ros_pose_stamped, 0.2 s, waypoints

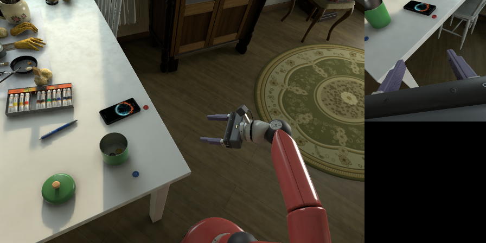R 430 -10 79, 66 57 -50, 70 -71 12, 79. Camera 111 359 765, 45 -36 -82, -47 -88 13
pose: {position: {x: 0.4296, y: -0.0105, z: 0.0795}, orientation: {x: -0.789, y: -0.356, z: -0.480, w: 0.144}}
gripper: {position: 0.0786}

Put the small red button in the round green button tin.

pose: {position: {x: 0.4771, y: 0.0103, z: 0.0809}, orientation: {x: -0.779, y: -0.419, z: -0.436, w: 0.165}}
gripper: {position: 0.0646}
